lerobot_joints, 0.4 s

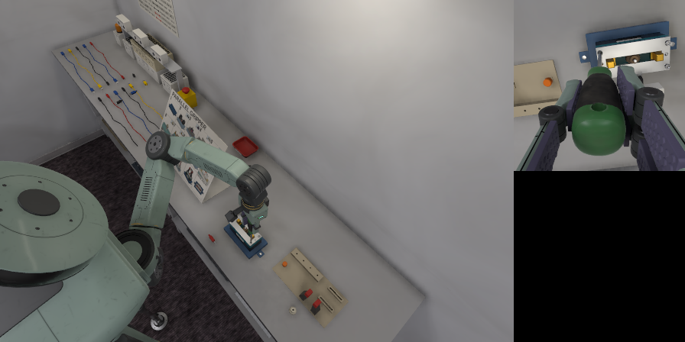R joints -41 109 60 119 58 105 109, 548 -142 229, 0 0 -100, 26 97 0, 30. Torso joints 612. Base. Camera 232 -424 1094, 45 39 -81, 68 -73 3
{"j1.pos": -41.2, "j2.pos": 109.0, "j3.pos": 60.3, "j4.pos": 118.5, "j5.pos": 58.4, "j6.pos": 105.0, "j7.pos": 108.6, "grip.pos": 25, "t1.pos": 612.4, "forward.pos": 0.0, "left.pos": 0.0, "turn_left.pos": 0.0}

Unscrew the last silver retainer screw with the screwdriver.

{"j1.pos": -45.4, "j2.pos": 115.5, "j3.pos": 63.4, "j4.pos": 118.7, "j5.pos": 54.9, "j6.pos": 98.7, "j7.pos": 78.5, "grip.pos": 0, "t1.pos": 611.4, "forward.pos": 0.0, "left.pos": 0.1, "turn_left.pos": 0.0}
